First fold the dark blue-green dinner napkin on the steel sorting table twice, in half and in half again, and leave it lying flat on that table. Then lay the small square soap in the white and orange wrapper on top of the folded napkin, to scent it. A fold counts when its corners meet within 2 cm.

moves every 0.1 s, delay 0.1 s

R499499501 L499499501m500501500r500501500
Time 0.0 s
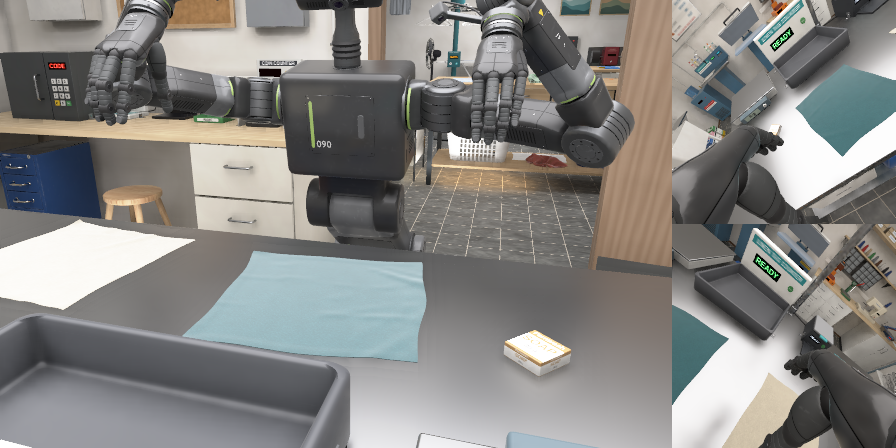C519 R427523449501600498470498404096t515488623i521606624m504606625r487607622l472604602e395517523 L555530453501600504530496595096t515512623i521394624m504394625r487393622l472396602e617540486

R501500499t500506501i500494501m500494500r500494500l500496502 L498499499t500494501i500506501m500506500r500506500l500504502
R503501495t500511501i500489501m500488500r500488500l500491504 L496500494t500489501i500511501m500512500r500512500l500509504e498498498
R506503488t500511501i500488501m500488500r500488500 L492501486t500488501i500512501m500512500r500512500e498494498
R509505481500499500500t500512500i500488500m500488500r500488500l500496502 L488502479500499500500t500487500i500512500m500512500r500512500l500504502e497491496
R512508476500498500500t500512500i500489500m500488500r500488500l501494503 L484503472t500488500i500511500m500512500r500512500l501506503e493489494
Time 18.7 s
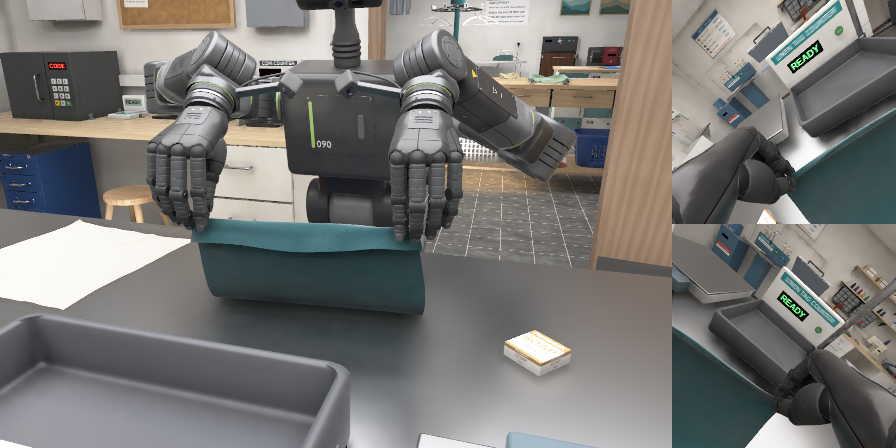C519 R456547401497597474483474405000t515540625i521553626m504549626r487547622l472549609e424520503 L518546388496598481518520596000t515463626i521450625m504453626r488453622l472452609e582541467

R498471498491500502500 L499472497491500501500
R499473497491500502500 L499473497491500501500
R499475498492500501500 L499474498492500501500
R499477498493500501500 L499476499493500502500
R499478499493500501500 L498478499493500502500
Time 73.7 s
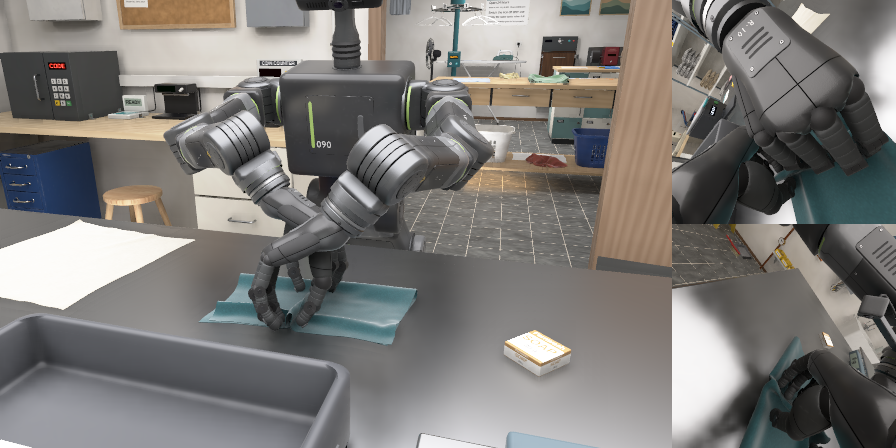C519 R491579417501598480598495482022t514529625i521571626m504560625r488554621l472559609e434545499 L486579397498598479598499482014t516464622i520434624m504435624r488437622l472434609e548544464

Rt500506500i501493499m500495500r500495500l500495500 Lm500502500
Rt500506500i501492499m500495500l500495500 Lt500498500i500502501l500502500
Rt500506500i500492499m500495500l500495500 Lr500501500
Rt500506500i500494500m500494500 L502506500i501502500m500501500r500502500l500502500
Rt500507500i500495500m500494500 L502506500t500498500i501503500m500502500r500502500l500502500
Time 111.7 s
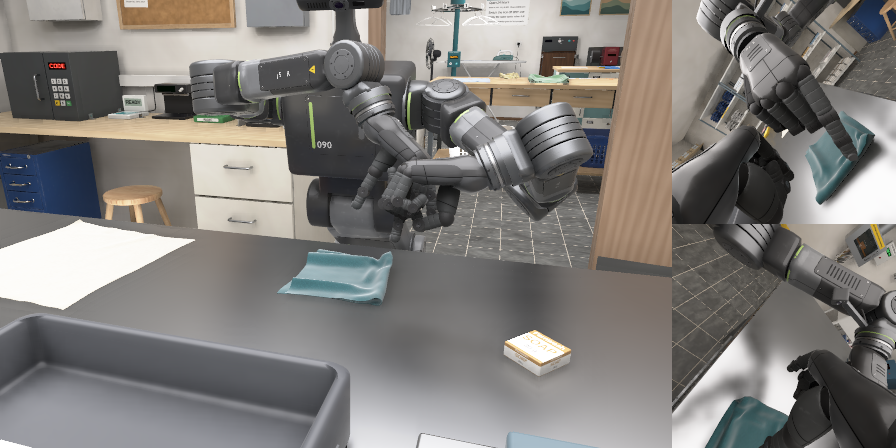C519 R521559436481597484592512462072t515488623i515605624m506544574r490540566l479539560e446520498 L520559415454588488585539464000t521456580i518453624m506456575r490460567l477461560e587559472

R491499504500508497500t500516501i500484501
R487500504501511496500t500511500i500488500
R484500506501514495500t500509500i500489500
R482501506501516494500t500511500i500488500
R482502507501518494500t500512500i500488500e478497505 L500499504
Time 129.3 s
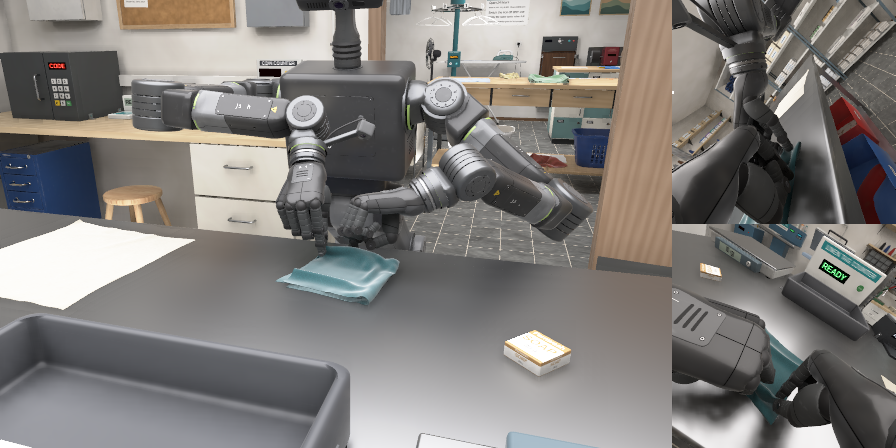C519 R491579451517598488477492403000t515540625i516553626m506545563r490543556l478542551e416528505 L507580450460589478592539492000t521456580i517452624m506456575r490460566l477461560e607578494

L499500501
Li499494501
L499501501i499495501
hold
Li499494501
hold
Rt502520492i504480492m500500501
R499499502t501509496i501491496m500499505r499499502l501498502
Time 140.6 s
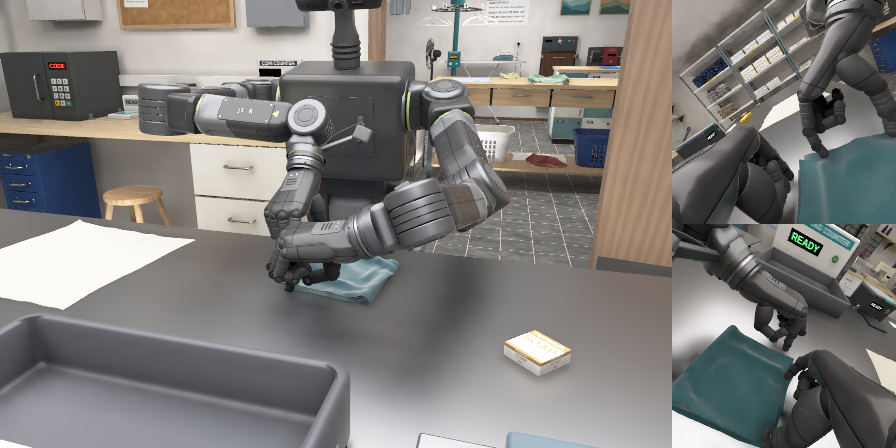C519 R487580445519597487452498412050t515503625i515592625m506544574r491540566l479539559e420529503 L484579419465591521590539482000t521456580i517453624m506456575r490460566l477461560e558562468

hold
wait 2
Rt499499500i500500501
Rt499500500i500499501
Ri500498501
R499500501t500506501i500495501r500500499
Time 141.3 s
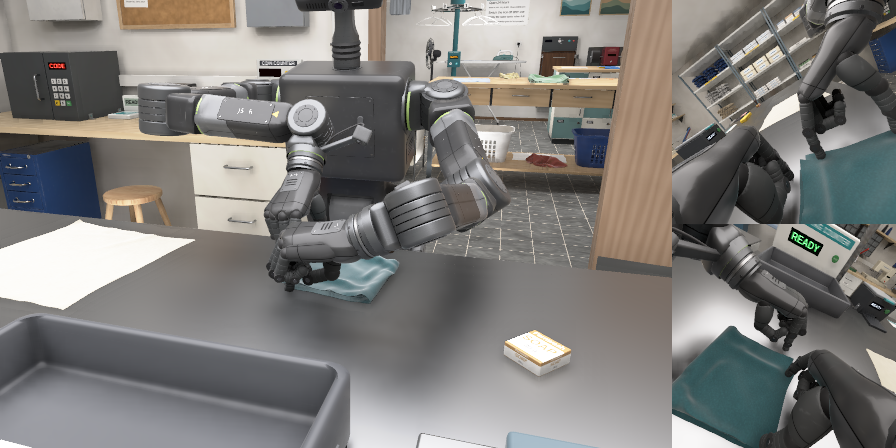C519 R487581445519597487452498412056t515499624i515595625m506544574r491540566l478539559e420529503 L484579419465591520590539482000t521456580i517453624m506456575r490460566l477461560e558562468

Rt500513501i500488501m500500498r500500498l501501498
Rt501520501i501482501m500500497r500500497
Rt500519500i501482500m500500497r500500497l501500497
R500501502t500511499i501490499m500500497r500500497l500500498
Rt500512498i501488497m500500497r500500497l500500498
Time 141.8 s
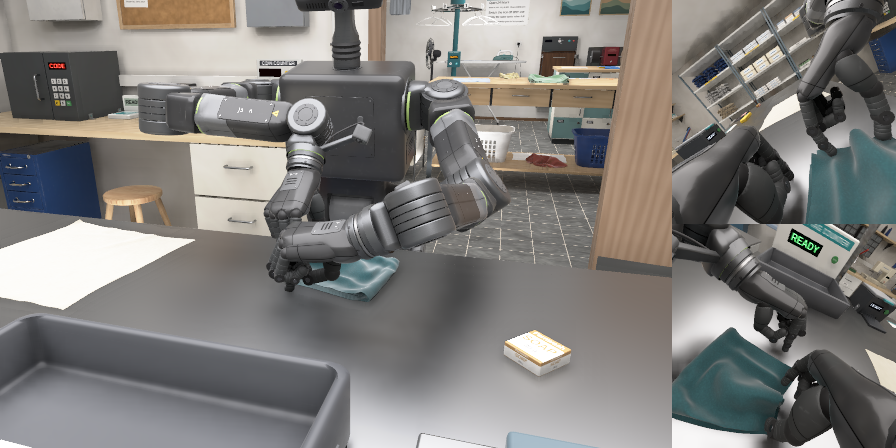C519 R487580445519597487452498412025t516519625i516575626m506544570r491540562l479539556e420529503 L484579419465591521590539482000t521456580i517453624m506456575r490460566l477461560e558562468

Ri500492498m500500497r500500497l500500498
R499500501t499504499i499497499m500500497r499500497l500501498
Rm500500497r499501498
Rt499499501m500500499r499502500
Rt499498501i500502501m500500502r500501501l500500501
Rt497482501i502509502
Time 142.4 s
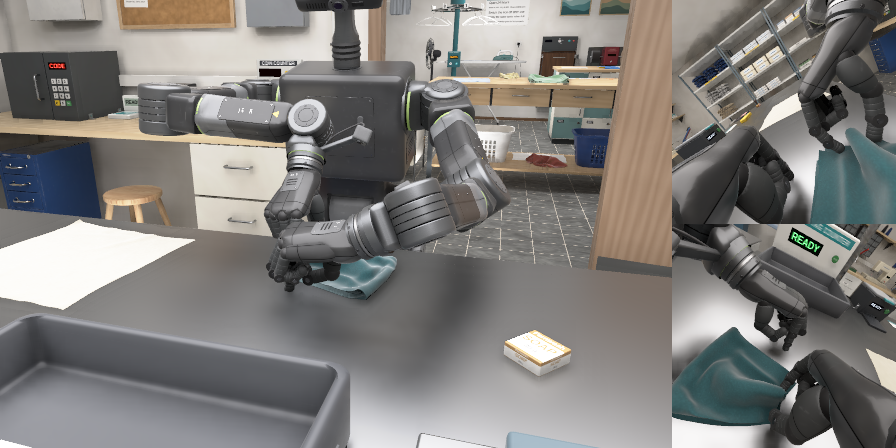C519 R487580445519597488452498412015t516526623i515569624m506544566r490541559l479541554e420529503 L484579419465591521590539482000t521456580i517453624m506456575r490460566l477461560e558562468

hold
Rt497484500i502509501
Rt498490500i503508501
Rt498493500i503507500
Rt499495500i503506500
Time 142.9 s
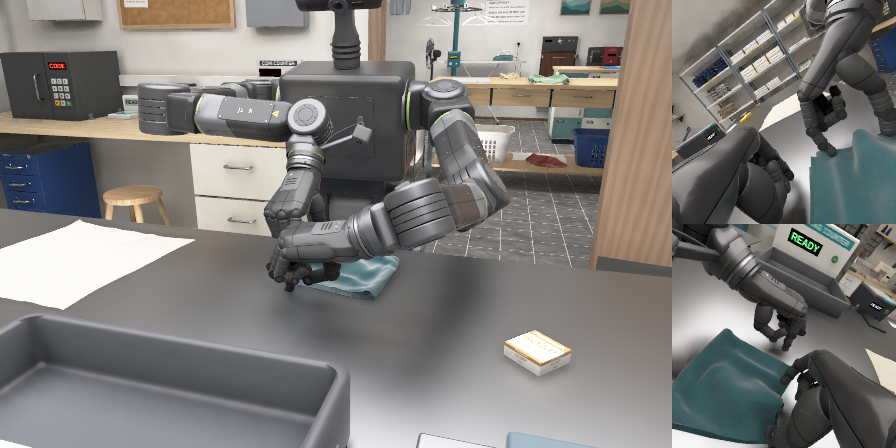C519 R487580445519597487452498412042t513506624i519582627m506544568r490541560l478541555e420529503 L484579419465591521590539482000t521456580i517453624m506456575r490460566l477461560e558562468

Ri501505499
Ri501506499
hold
hold
Ri500501500
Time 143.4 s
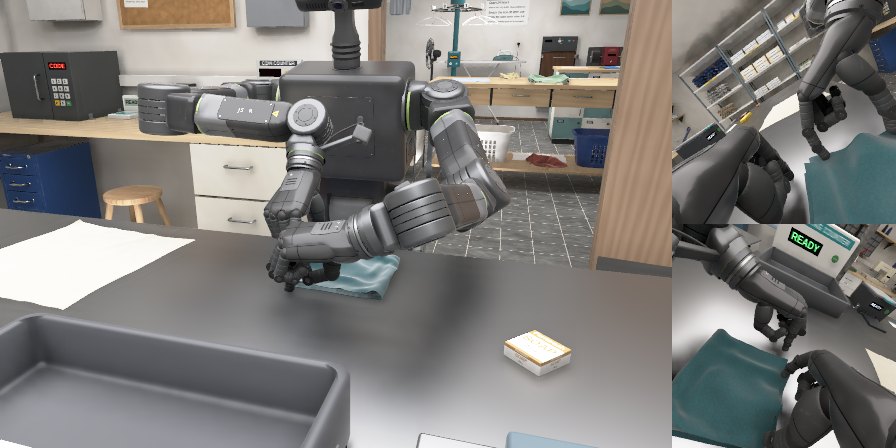C519 R487580445519597488452498412050t512502624i521590625m506544568r490541560l478541555e420529503 L484579419465591521590539482000t521456580i517453624m506456575r490460566l477461560e558562468

L500499502501500499500
L501499502
L502498503
L504498504501501500500
L505499504502501500500
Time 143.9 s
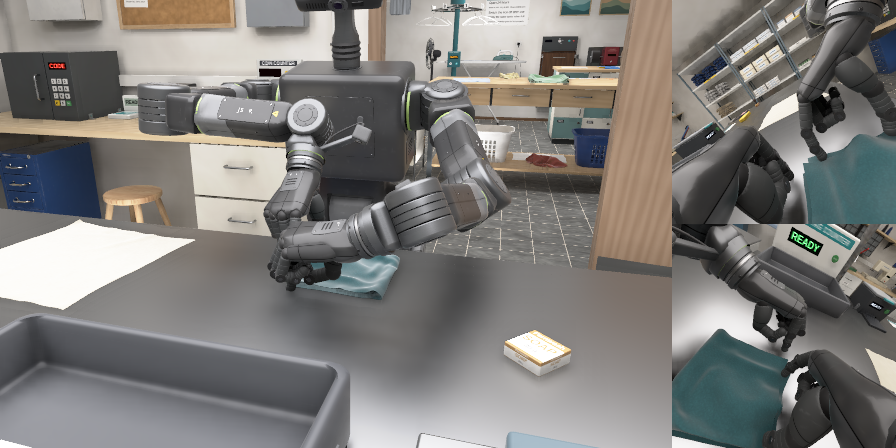C519 R487580445519597488452498412050t512502624i521591626m506544568r490541560l478541555e420529503 L485579420466591522591538483000t521456580i517453624m506456575r490460566l477461560e559562468

L504499505502501500500
L503498506502501500500
L502498507502501499500
L502499507502501499500
L501500506502501500500
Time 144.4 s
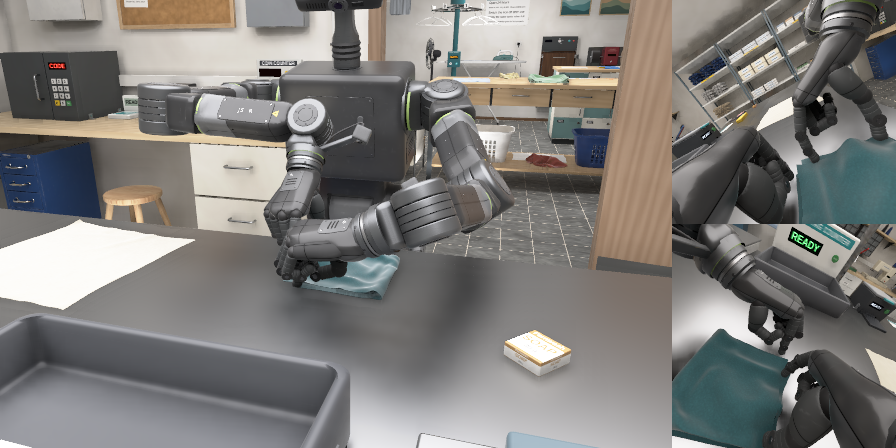C519 R487580445519597488452498412050t512502624i521591626m506544568r490541560l478541555e420529503 L487579422467591526591538482000t521456580i517453624m506456575r490460566l477461560e560563468

L501500505
hold
hold
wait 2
L500500502
L500501503
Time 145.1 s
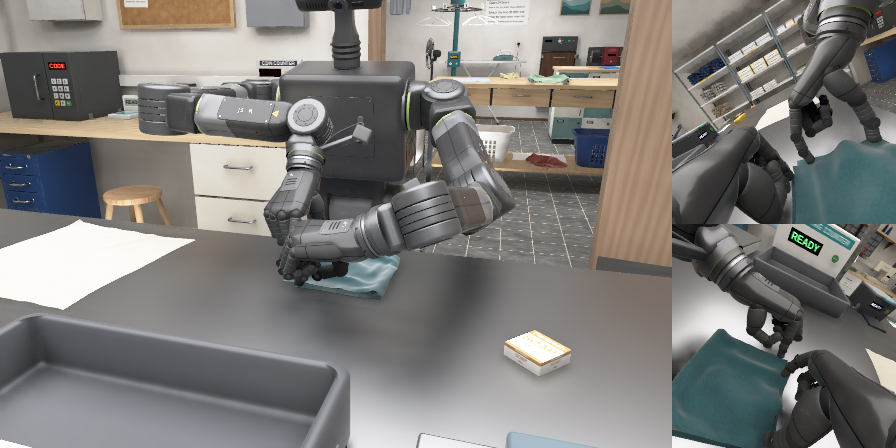C519 R487580445519597488452498412050t512502624i521591626m506544568r490541560l478541555e420529503 L487579423467590527590539482000t521456580i517453624m506456575r490460566l477461560e561564468

hold
L500500502
L499501501
L499501501
Li500498501
L500501501500500499500
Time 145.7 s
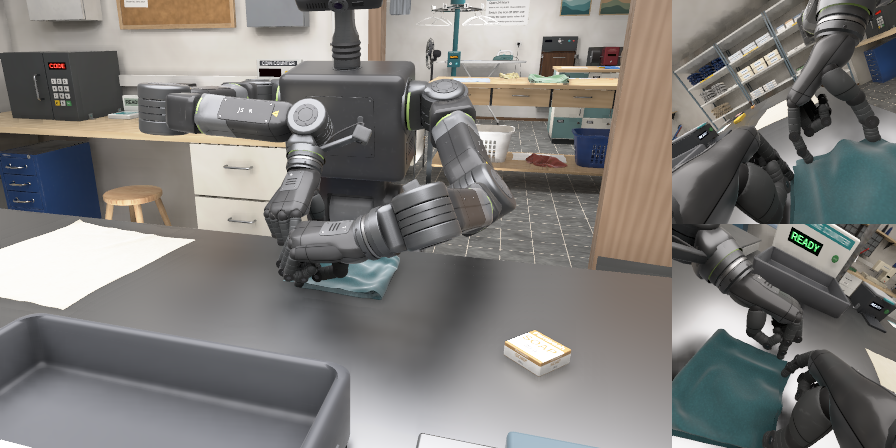C519 R487580445519597488452498412050t512502624i521591626m506544568r490541560l478541555e420529503 L487579424466590527590539482000t521456580i517453624m506456575r490460566l477461560e561564469

hold
L499501502
L499501502
Li499499500
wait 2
Ri500504500 Li499497501
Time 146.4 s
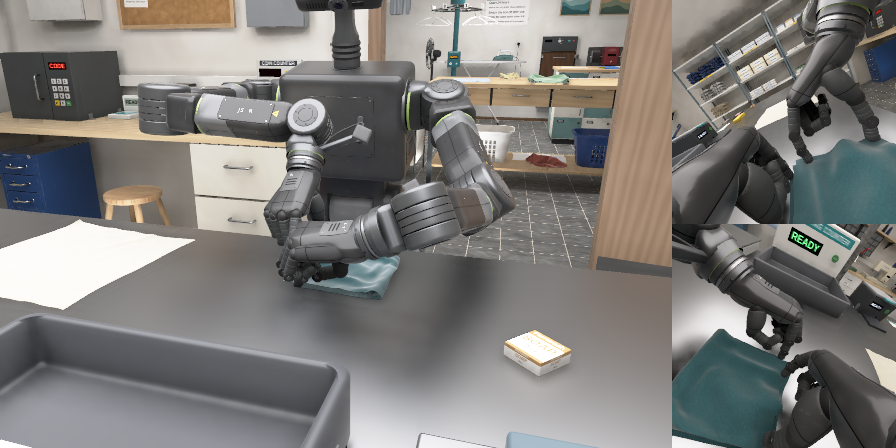C519 R487580445519597488452498412050t512502624i521591626m506544568r490541560l478541555e420529503 L487580424467590527591539482000t521456580i517451625m506456575r490460566l477461560e561564468

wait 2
Ri500503500
Li500501500
hold
Li500503499
Li500504499
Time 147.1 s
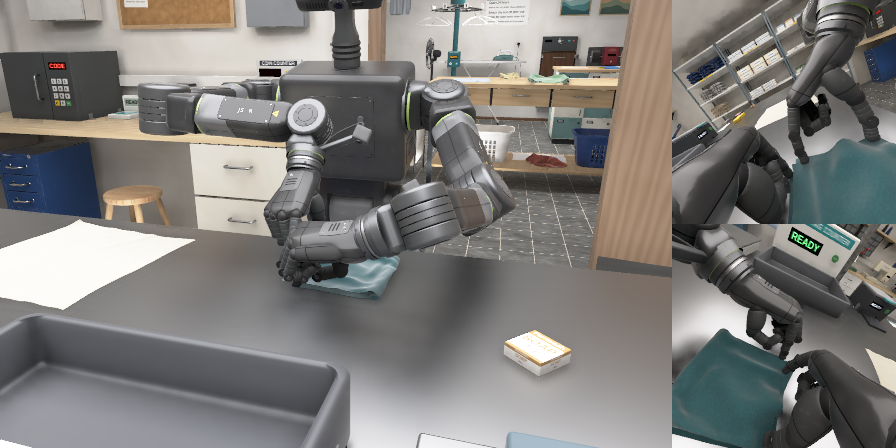C519 R487580445519597488452498412053t512502624i521597626m506544568r490541560l478541555e420529503 L487580424467590527591539482000t521456580i517450625m506456575r490460566l477461560e561564468

hold
Li500503499
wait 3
R500500501501500500500 Li500502499
hold
R500500501501500499500
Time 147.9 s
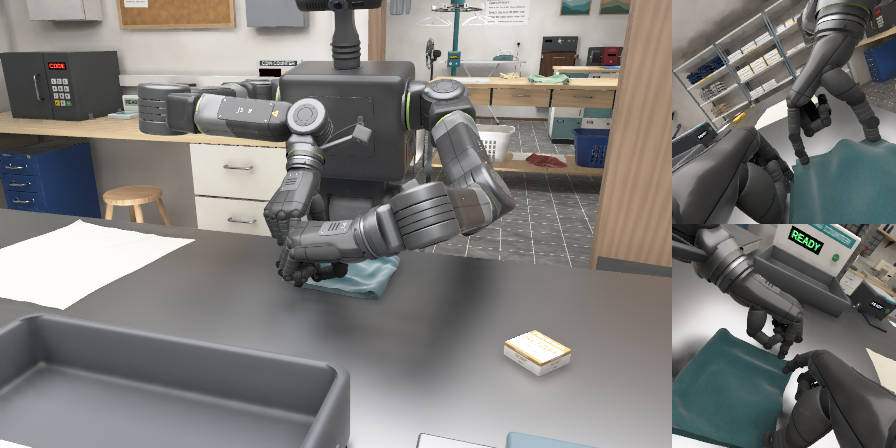C519 R487580445519598489452499412053t512502624i521597626m506544568r490541560l478541555e420529503 L487579424467590527591539482000t521456580i517453624m506456575r490460566l477461560e561564468

Li500504499
R499500501 Li500503499
Li501504499
Li500501499
Li500500499
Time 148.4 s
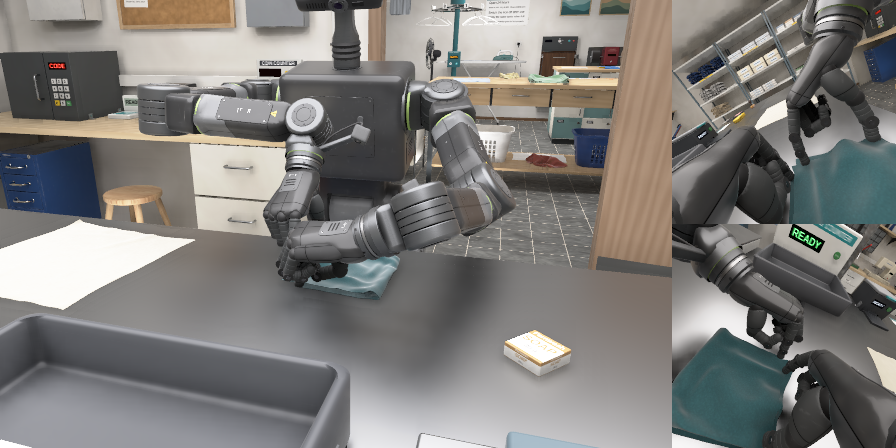C519 R487581445520597489452500412054t512502624i521597626m506544568r490541560l478541555e420530503 L487579424467590527591539482000t521456580i518455624m506456575r490460566l477461560e561564468

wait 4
R500501501501500500500 Li500499500
hold
hold
R499501501 Li499498500
hold
R499501501501500499500
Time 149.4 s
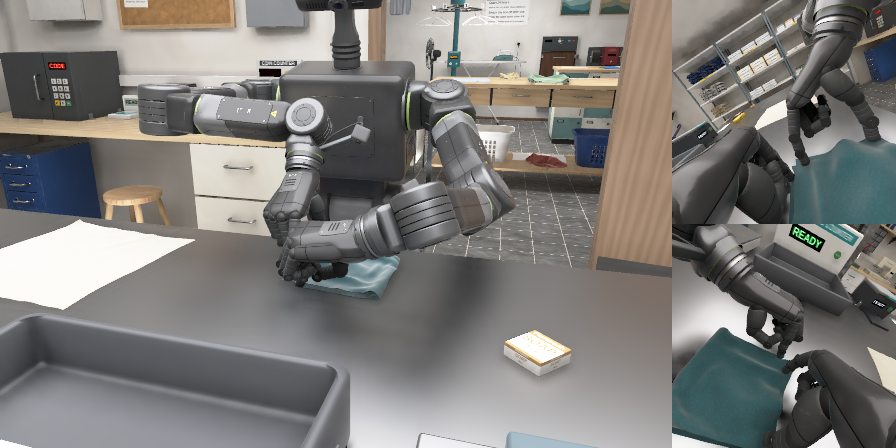C519 R487581445520598490452501412054t512502624i522597626m506544568r490541560l478541555e420530503 L487579424467590527591539482000t521456580i518455624m506456575r490460566l477461560e561564468

hold
Li499498501
hold
Li499497501
Li499497501
Li499497501
Ri499498501
hold
Ri499499501
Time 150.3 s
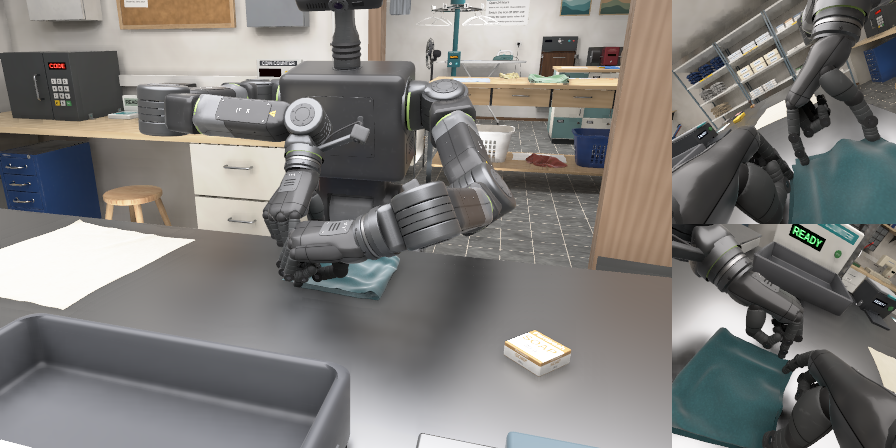C519 R487580445520597490452501412054t512502624i522597626m506544568r490541560l478541555e419530503 L487579424467590527591539482000t521456580i517451625m506456575r490460566l477461560e561564468

R500502501i499501500
Ri499502500
Ri500503500
Ri500503499
Ri500506498
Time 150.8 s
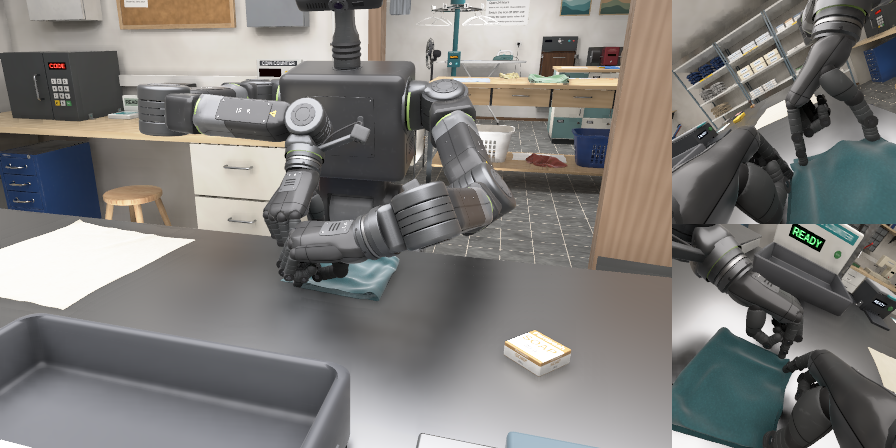C519 R487580445520597490452501412055t512502624i521600626m506544568r490541560l478541555e420530503 L487579424467590527591539482000t521456580i517451625m506456575r490460566l477461560e561564468

Li499500500
Ri500505499 Li500501500
Ri500504499
hold
hold
hold
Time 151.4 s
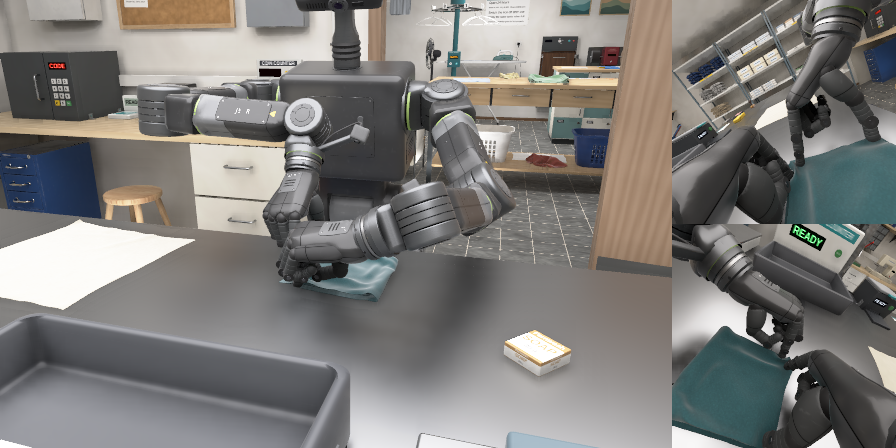C519 R487581445521597491452502412057t512502624i522605625m506544568r490541560l478541555e420530503 L487580424467590527591539482000t521456580i517452625m506456575r490460566l477461560e561564468

R500500501498500501500 Li500501500
R500499501496500502500
R500499502497502502500
R499500502498504502500
R498501502499504501500
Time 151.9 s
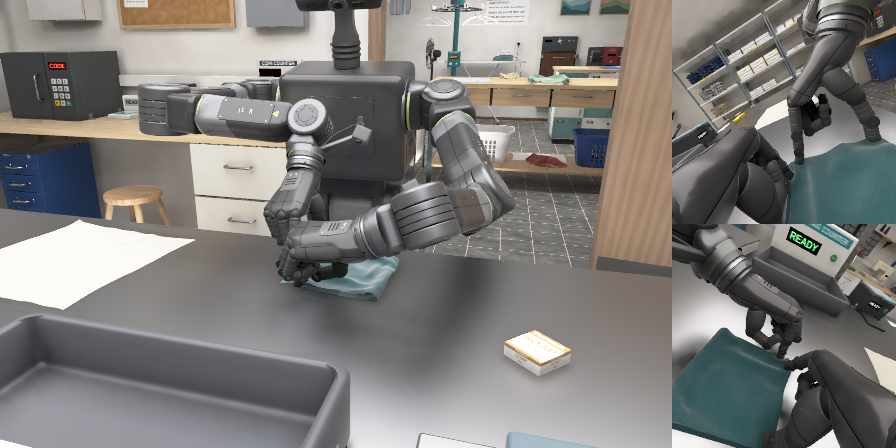C519 R487580445518597487450498413058t512502624i522604625m506544568r490541560l478541555e420530503 L487579424467590527591539482000t521456580i517452624m506456575r490460566l477461560e561564468

R498501502500504500500
R498502501502503499500
R499502500503501499500
R500502500502500499500
R500502501501500499500
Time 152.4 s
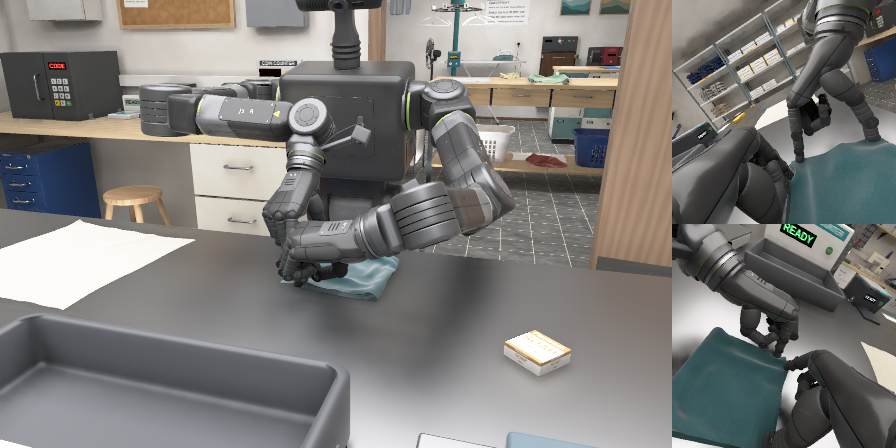C519 R486581445519598489447501415058t512501624i522605625m506544568r490541560l478541555e421530503 L487579424467590527591539482000t521456580i517452624m506456575r490460566l477461560e561564468

hold
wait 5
L499501501
L498501502
L497501502
L497501503
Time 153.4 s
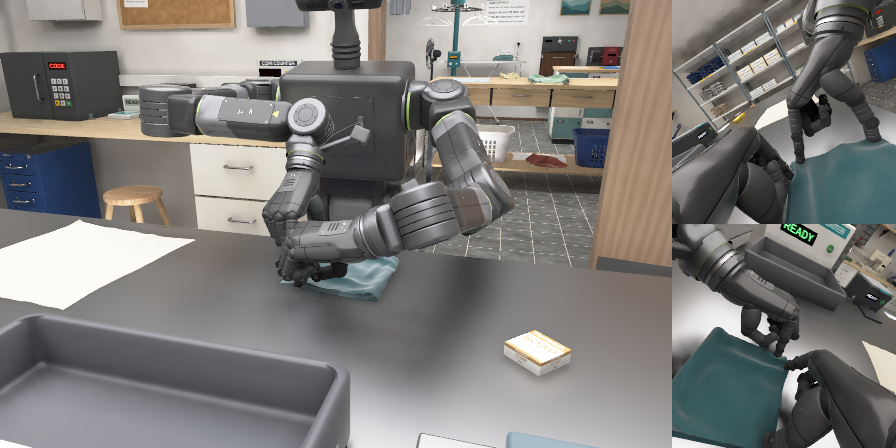C519 R486581445520597489447502415058t512502624i522605625m506544568r490541560l478541555e421530503 L487579424467590527591539482000t521456580i517453624m506456575r490460566l477461560e561564468

L497501503i500498500
L497501503
L496501502
L496501502i499497501
L496501503
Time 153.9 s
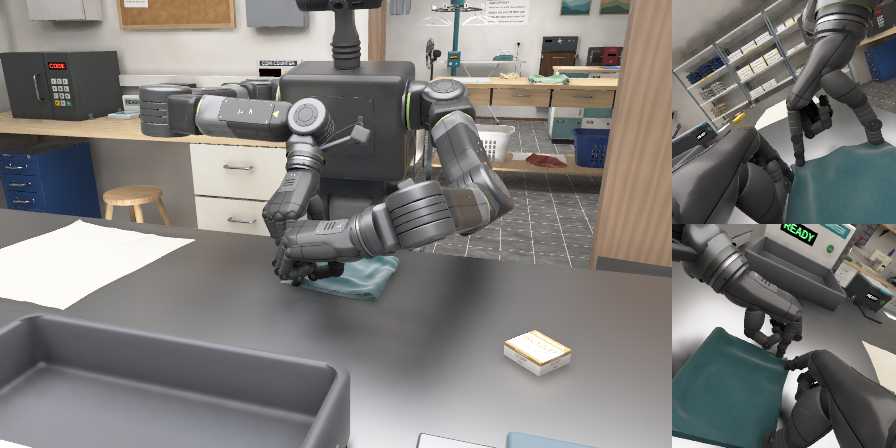C519 R486581445520598489447501415058t512502624i522605625m506544568r490541560l478541555e421530503 L485579424467590527591538483000t521456580i518455624m506456575r490460566l477461560e560564469

L497500503
L497500503i499496501
hold
L498501502i499496501
hold
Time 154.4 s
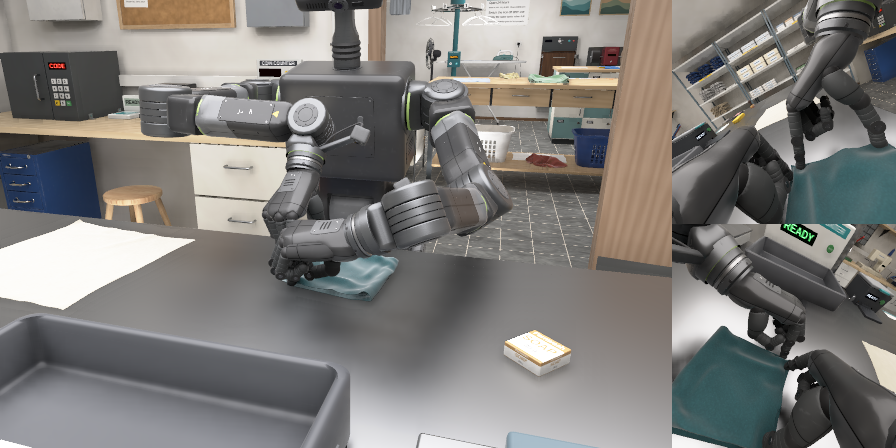C519 R486581445520597489447502415058t512502624i522605625m506544568r490541560l478541555e420530503 L484579425467590527591538483000t521456580i517453624m506456575r490460566l477461560e560565469

Li499495501
hold
Li499494501
hold
L500499501i499494502
L499497501i499494502
L499496500
L500493499i500501500
L501491497i501504499
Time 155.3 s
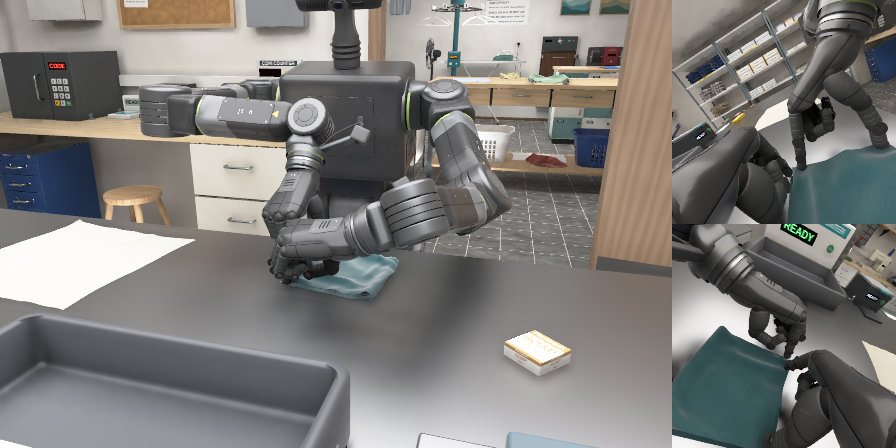C519 R486581445520597489447502415058t512502624i522605625m506544568r490541560l478541555e420530503 L484579425467590527591538483000t521456580i516447626m506456575r490460566l477461560e559564468

L502490495i501504499
L504491495
L505491497
L505491498i500501500
L506491497
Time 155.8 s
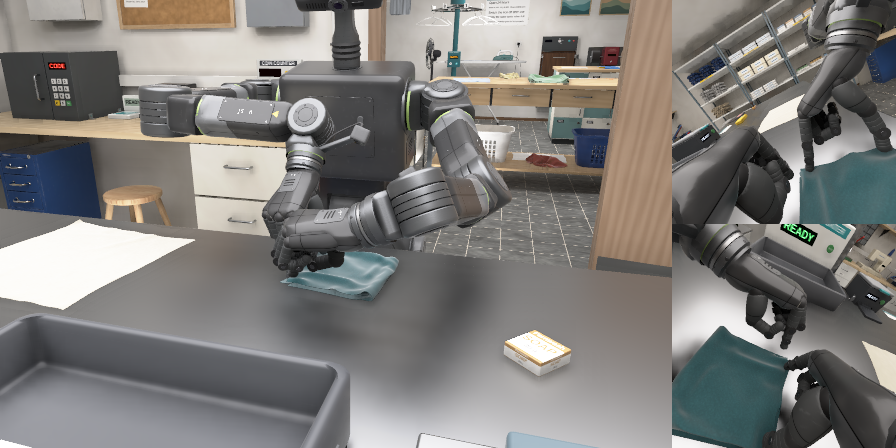C519 R486581445520597489447502415058t512502624i522605625m506544568r490541560l478541555e421530503 L486574422467590527591538482000t521456580i517452625m506456575r490460566l477461560e559560467

L506492496
L505493498
L504495500
hold
L501498501
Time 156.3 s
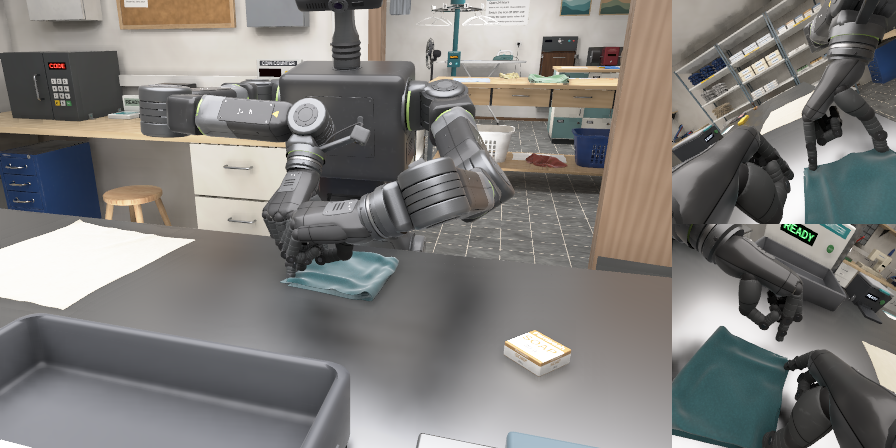C519 R486581445520597489447502415058t512502624i522605625m506544568r490541560l478541555e420530503 L489572420467590527591538482000t521456580i517452624m506456575r490460566l477461560e559558466

hold
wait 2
R500499501 L501497500
R500497501501499500500 L504495499499499499500
R499492501501498501500 L508492497499497498500
R498487502500497501500 L512489495498495497500
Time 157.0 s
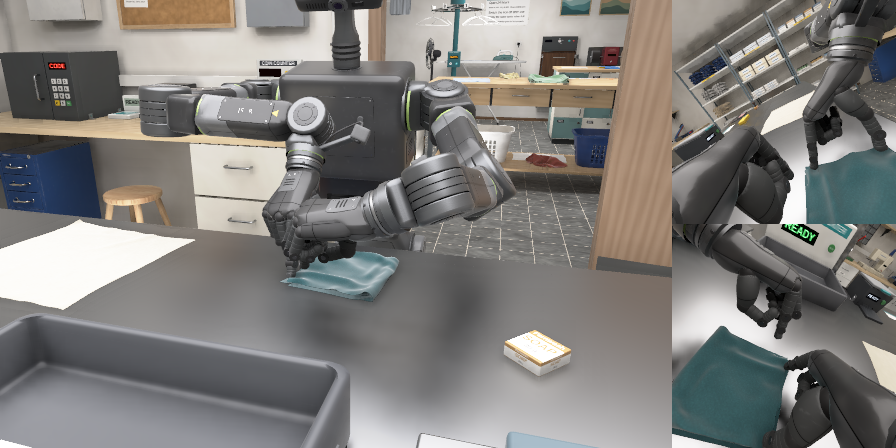C519 R486580445519598491448502415058t512502624i522605625m506544568r490541560l478541555e421530503 L491570419468591526592537484000t521456580i517452624m506456575r490460566l477461560e561558466

R495482503500497502500 L516486493497494496500
R492480504500496502500 L518485492496493495500
R500500501500500500500 L499499502500500500500
hold
R502507500
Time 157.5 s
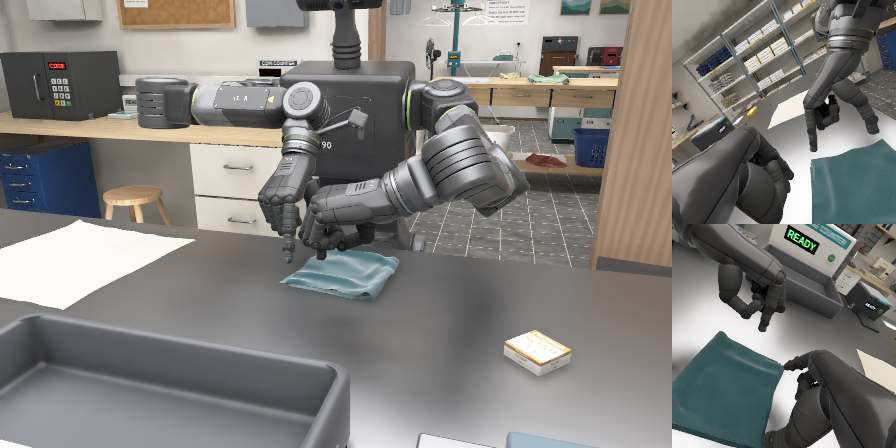C519 R486576446518598492450502413058t512502624i522605625m506544568r490541560l478541555e419527504 L494567418469592523593534487000t521456580i517452624m506456575r490460566l477461560e565556466

hold
hold
R499497502 L502498500
R497494502500499500500 L505497498499498499500
R495489503500498501500 L510495494498496497500
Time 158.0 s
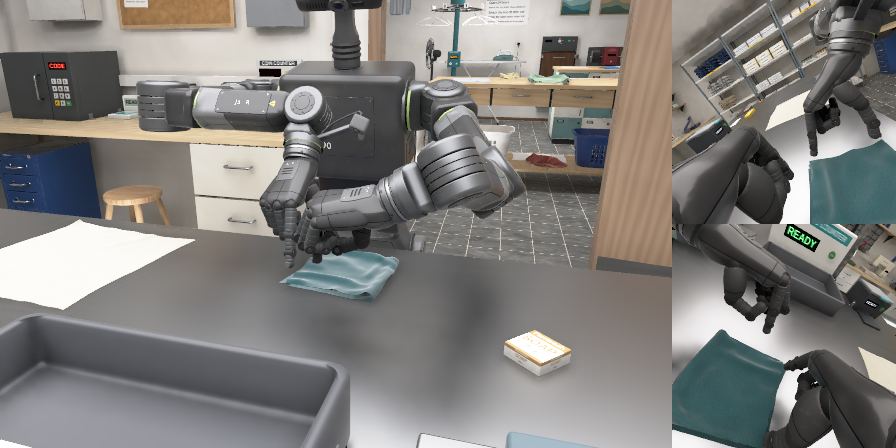C519 R485576446518598491450502413058t512502624i522605625m506544568r490541560l478541555e419528504 L495567417469593522593534488000t521456580i517452624m506456575r490460566l477461560e564556466

R494485504500497501500 L515493491497494496500
R491482506500496502500 L519491489497493495500
R488482507500495502500 L522492487496492495500
R486483509500495502500e487489509 L523492486496491494500
R485485509501495502500 L524492485496491494500
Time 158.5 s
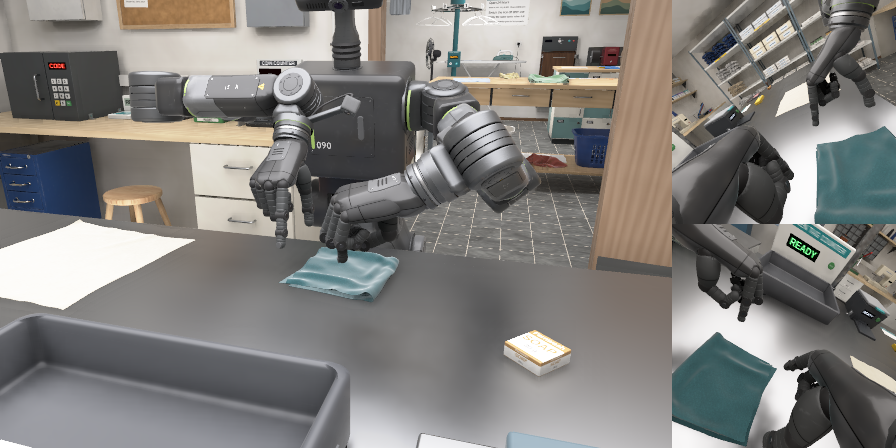C519 R481568448516598493456500410058t512502624i522605625m506544568r490541560l478541555e416524506 L504564411474596514596526497000t521456580i517452624m506456575r490460566l477461560e569554466

R484485510500495503500 L525492485496491494500
R483486510500495503500 L525495486496491494500
R482486509500495502500 L525495484495491494500
R481486509501495502500 L525495483495491494500
R481487510501495502500 L524496482496491494500
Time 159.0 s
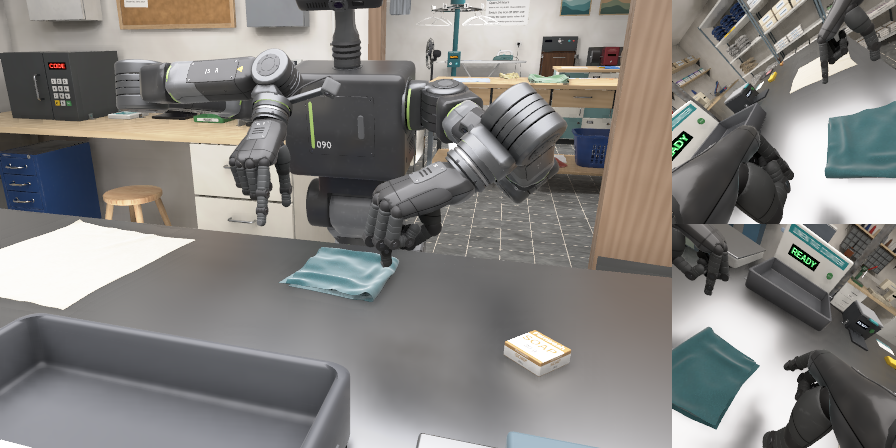C519 R471560453512599495465499406058t512502624i522605625m506544568r490541560l478541555e406520513 L518562401484599503598515513000t521456580i517452624m506456575r490460566l477461560e577549466

R481488510501495502500 L523497482496491494500
R479488511500494502500 L524496482495490493500
R478488512500495503500e483494517 L524496483495491493500
R478490512500495503500e482495518 L524496484496491494500
R477492512501495502500e483498518 L524496485496491494500
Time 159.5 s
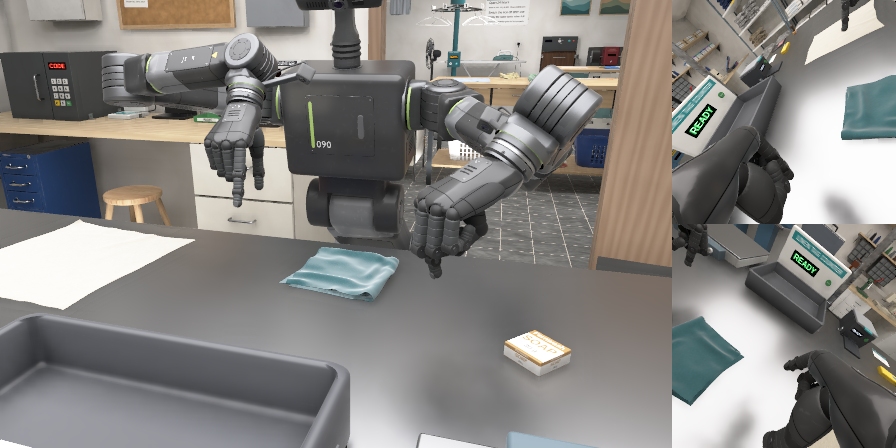C519 R460554457507600496474498403058t512502624i522605625m506544568r490541560l478541555e397517521 L531560391496600494596506529000t521456580i517452624m506456575r490460566l477461560e580544466

R475494513501495502500 L525499485496490494500
R475493513500495502500 L525497486495491494500
R475495515500495502500 L526501487495491494500
R475494514500495502500 L525501487495491494500
R477495512501496502500 L522502489496492494500
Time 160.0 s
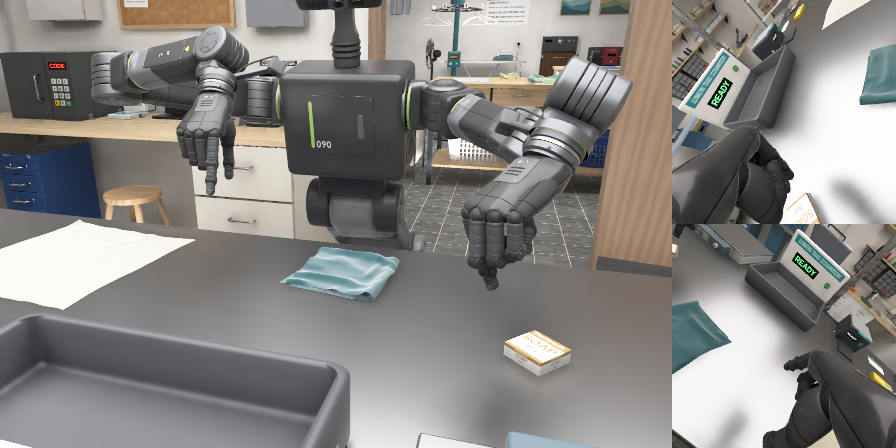C519 R448552463504600497482498402058t512502624i522605625m506544568r490541560l478541555e389518530 L544561383507599488590499543000t521456580i517452624m506456575r490460566l477461560e583542467

R480497510501496502500 L519503491497494495500
R486499507 L513502495498496497500
R491500505500498501500 L508501498498497498500
L504500500
R499499502
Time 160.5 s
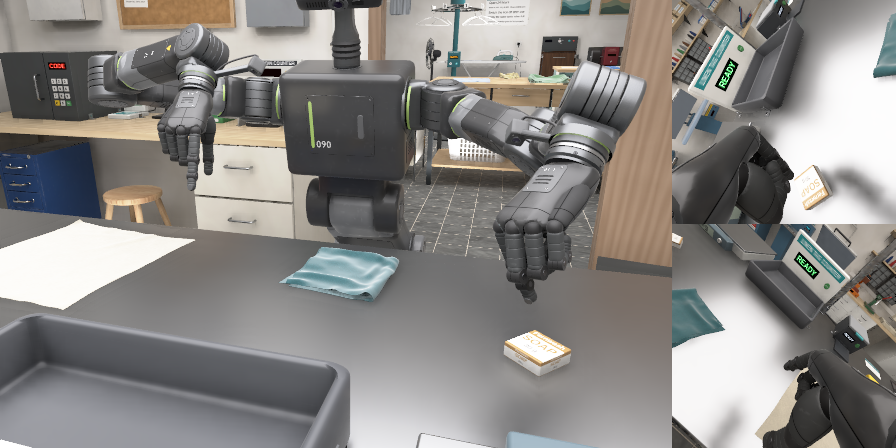C519 R440551467502600498488498401058t512502624i522605625m506544568r490541560l478541555e383520538 L552563379514598484586495551000t521456580i517452624m506456575r490460566l477461560e585542468

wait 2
Lt500500502i499497501
Lt499501515i499483504m500500511
Lt497517537i500463504m499486534
Lt495545540i504454500m499463546l501500500
Lt496550525i506465497m501443535
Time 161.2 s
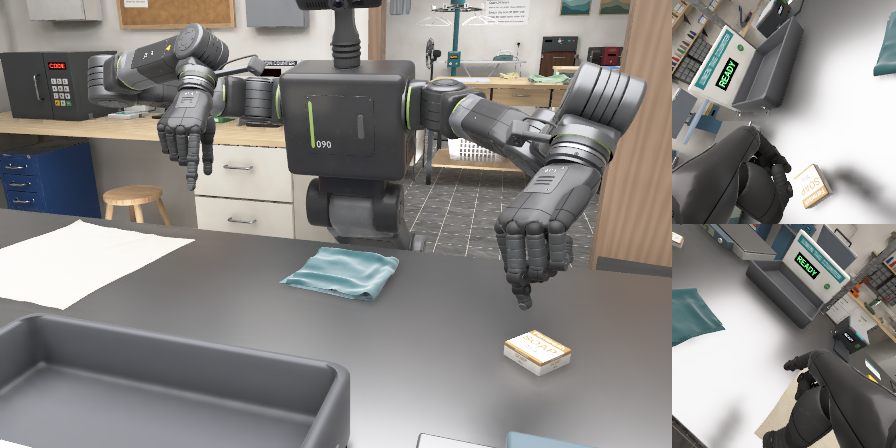C519 R440551467502600498488498401058t512502624i522605625m506544568r490541560l478541555e383520538 L552563379514598484586495551000t520459599i516433629m505455591r490460566l477461560e585542468

Lt498537506i506478496m501458515
Lt499517498m501476501
Lm501489499
hold
Lt500498500i500502500m500503500
